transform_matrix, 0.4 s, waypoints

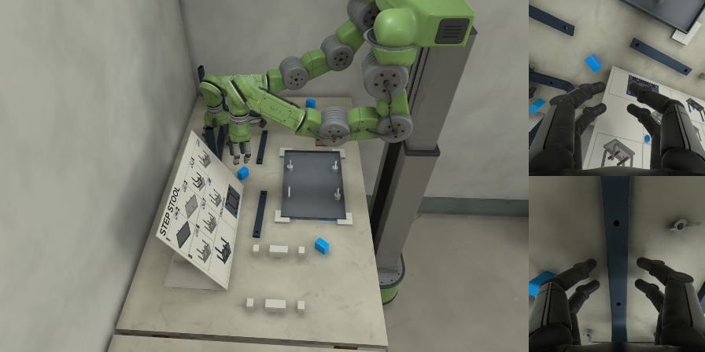R 627 -59 879, 0 0 -100, -100 -4 0, 56, tips 18 -36 147, 18 36 147, -18 36 147, -18 -35 147. L 503 191 1019, 8 3 -100, -34 94 0, 31, tips 18 23 146, 18 -24 146, -18 -24 146, -18 24 147. Base. Camera 312 1126 1874, 8 -70 -71, -100 -8 -4
right matrix: 0.037 -0.999 0.001 0.627 -0.999 -0.037 0.004 -0.059 -0.004 -0.001 -1.000 0.879; gripper: 0.056; thumb: 0.018 -0.036 0.147; index: 0.018 0.036 0.147; middle: -0.018 0.036 0.147; ring: -0.018 -0.035 0.147
left matrix: -0.937 -0.340 0.082 0.503 -0.338 0.940 0.032 0.191 -0.088 0.002 -0.996 1.019; gripper: 0.031; thumb: 0.018 0.023 0.146; index: 0.018 -0.024 0.146; middle: -0.018 -0.024 0.146; ring: -0.018 0.024 0.147
base: 0.000 0.000 0.000

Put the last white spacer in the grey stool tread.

right matrix: 0.037 -0.999 0.004 0.626 -0.999 -0.037 0.004 -0.059 -0.004 -0.004 -1.000 0.866; middle: -0.018 0.035 0.147; ring: -0.018 -0.036 0.147
left matrix: -0.937 -0.340 0.081 0.503 -0.338 0.940 0.032 0.191 -0.087 0.003 -0.996 1.019; gripper: 0.032; thumb: 0.018 0.024 0.146; middle: -0.018 -0.024 0.147
